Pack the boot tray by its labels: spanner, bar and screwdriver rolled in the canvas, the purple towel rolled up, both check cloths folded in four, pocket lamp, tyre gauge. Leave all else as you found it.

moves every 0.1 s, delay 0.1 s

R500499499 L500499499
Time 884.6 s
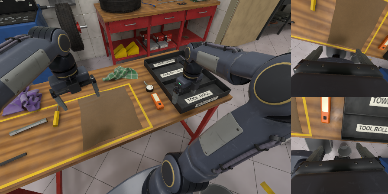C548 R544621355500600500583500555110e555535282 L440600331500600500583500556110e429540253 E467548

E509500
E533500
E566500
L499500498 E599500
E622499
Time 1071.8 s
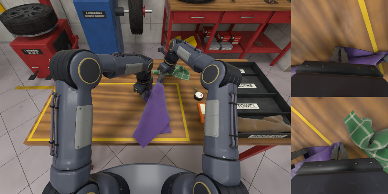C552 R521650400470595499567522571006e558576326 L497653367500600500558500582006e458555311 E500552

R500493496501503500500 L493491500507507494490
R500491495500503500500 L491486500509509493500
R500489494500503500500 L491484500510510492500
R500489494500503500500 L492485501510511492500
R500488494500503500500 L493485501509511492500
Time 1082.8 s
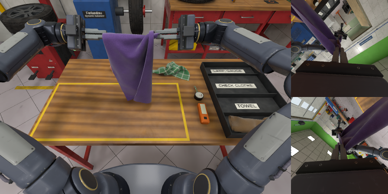C552 R508563368400504500503579439005e587551293 L464563368600503501502429571004e396561290 E500552

hold
hold
hold
hold
hold
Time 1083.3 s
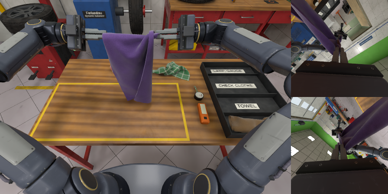C552 R508563368400504500503579439005e587551293 L464563368600503501502429571004e396561290 E500552

R501499497503500500500 L500498497503500500500
R500498495508499500500 L500497495507501500500
R500496492512499499500 L500496492510501501500
R501495491515499499500 L500496491513501501500
R502494490517498499500 L501495490515501501500e496500495
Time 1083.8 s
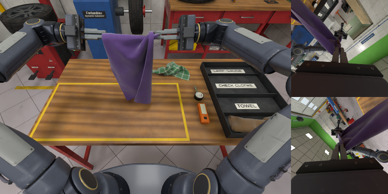C552 R508562367400504499504585447005e588550292 L464562366600504500503423564004e396560288 E500552

R501495491518498499500 L501495490516502502500
R500496490518498499500 L500495490516502502500
R501495489518498499500 L500495490516501501500
R501494490518499499500 L500495489516501501500
R500495490517499499500 L500495489516502501500
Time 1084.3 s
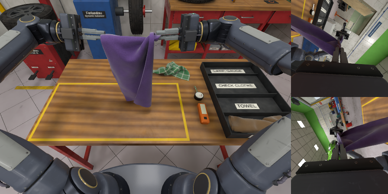C552 R508560362400506498507597475004e589548288 L464560362600507499506409541004e394559284 E500552

R500495490517498498500 L500495489516502501500
R501495490517498498500 L500496490515501502500
R501496489518499499500 L500496489516501502500
R501496488518499499500 L500496488516502501500
R501496488518498499500 L500496488516502501500
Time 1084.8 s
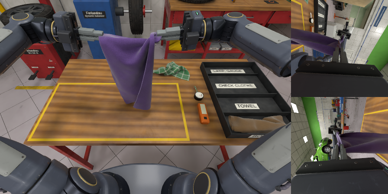C552 R509557357401510498510599512004e589546283 L464558356600510499510401509004e394556279 E500552

R500496489517498499500 L500497489515501501500
R500496489517498499500 L501497488516501501500
R500496489517498498500 L500496488516502502500
R500497488518498498500 L500496489515502502500
R501497488518498499500 L500497488516502501500
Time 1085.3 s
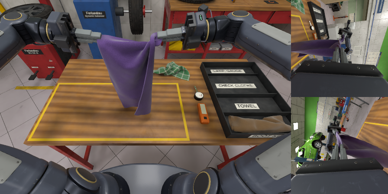C552 R508556351401513499511589543004e589543277 L464556350599512500512403479004e394554273 E500552

R501497488517497499500 L500497487515502501500
R501497487517496498500 L500497487514503502500e499499492
R502498487517496498500 L500497487514504503500e499500494
R502499486517496498500 L500498487514504503500
R501498485517495497500 L500498486514504503500
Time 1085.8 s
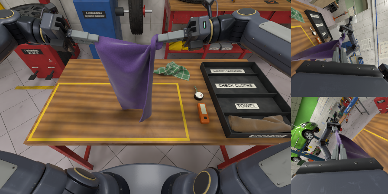C552 R509554345401516498510570571004e588541271 L464555344599516499514413453004e394552268 E500552

R500497485517495497500 L500498486514504503500
R500497486517495498500 L500497486514504502500
R501498486517495498500 L501497486514504502500
R501498486517495497500 L501498485514504503500
R500498485517496497500 L500498485514504503500
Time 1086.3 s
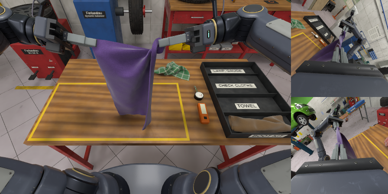C552 R509554338402521495506546588004e586538265 L464554338598521497513427433004e396549262 E500552

R500498485517496498500 L500497485514504502500
R500498486517495498500 L500497485514504502500
R500499485517495498500 L500498484514504503500
R501499485517495498500 L500498484514504503500
R501498484517496497500 L500498484514504503500
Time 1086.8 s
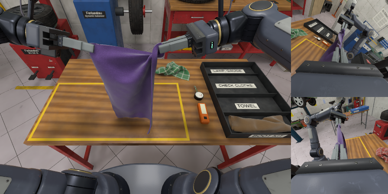C552 R508553330404527495498512599004e582536257 L465553329596527497511451414004e399546254 E500552

R500498484517496497500 L499499485514504503500
R500498484517495498500 L499498484515504502500
R500498484517495498500 L499498484514504502500
R501498485517496497500 L500499484514504503500
R501499484517496497500 L500499485514504503500
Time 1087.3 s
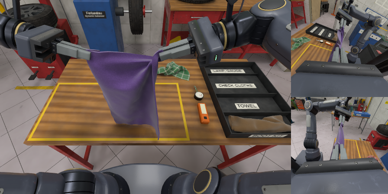C552 R508552322406533496489480597004e576534247 L465552322595532498506476403004e396549247 E500552

R501499485515495498500 L500498486512503502500
R501499488513496498500e487498486 L500498487511503502500
R501499491510497499500 L500499490509502502500
R501500493507498499500 L500500493506502501500
hold
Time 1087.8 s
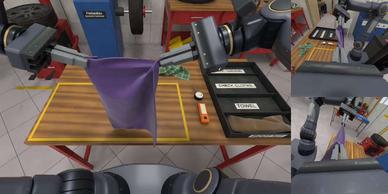C552 R508552316407537499482456588004e569533238 L465552315593537500501498400004e390554243 E500552

hold
hold
L500499499
hold
hold
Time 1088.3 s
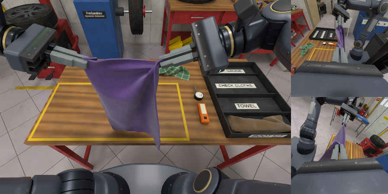C552 R508552315407538499481454587004e568533237 L465552314593537500500500400004e390555243 E500552

hold
hold
hold
hold
hold
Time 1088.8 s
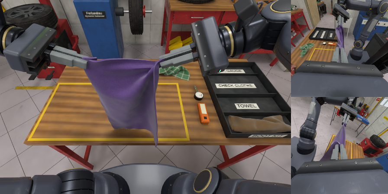C552 R508552315407537499481454587004e569533237 L465552314593537500500500400004e390555243 E500552

R502499499503499500500 L500500499
R502500499507497499500 L500501500500500501500
R501503501510496499500 L500503502
R502505504512495499500 L500505503501500502500
R502508506513494499500 L500507505e504496501
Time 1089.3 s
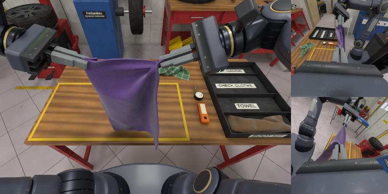C552 R508553315408538499477447582004e569533238 L465553315593537500500499400004e390555243 E500552

R501509507514494499500 L500509507
R501511508514495499500 L500512508500500501500
R501513509513495498500 L499513509500500502500
R501514510509496498500 L499514511499499503500
R502515512504499498500 L500515512498499503500
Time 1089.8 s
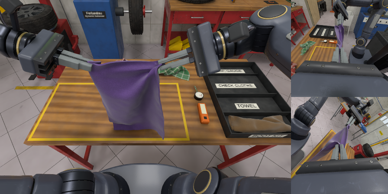C552 R508558319408540499469431565004e573533243 L465558318592539500500499400004e391553245 E500552

R502519515500501497500 L500519515496498503500e511489509
R502523518496503496500 L500523519495497504500
R503527523494504496500 L501527524494496504500
R502530527494504496500 L500530527494496504500
R502533530494503495500 L499533529494496505500
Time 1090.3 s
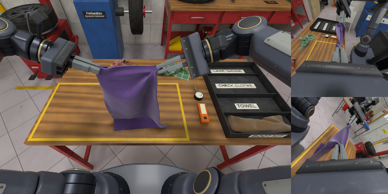C552 R509570329411545500466432565004e580535254 L465570329590544500505491401004e397548252 E500552

R502533530494504495500 L499534529494496505500
R502532529494504496500 L498533529494496504500
R501531528493504496500 L497531529494496504500
R501529527492506495500 L498529527493495505500
R502527526491507495500 L499527525492494505500
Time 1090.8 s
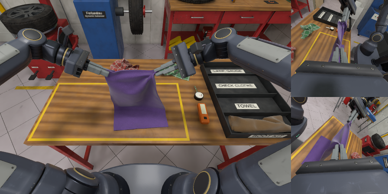C552 R508588345414551499465443574004e588542275 L465589345586550500511480403004e392554270 E500552

R502525524490508495500 L499526523491493505500
R502526524489509495500 L498525524491492505500
R502526524488510495500 L498525525490492505500
R502524524488510495500 L498524524490492505500
R503524524489510495500 L498524523491492505500
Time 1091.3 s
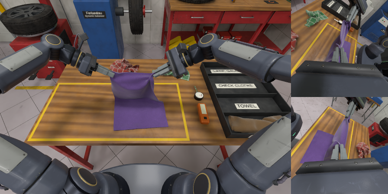C552 R508603359418558500473461588004e588549290 L465603359582557501525465410004e392561284 E500552

R503524523489509496500 L498524522491492504500
R504524522489509496500 L498524522490492504500
R504523522488510495500 L498523522490492505500
R504519520490509495500 L498520520492493505500
R503516518491508496500 L498517517493494504500
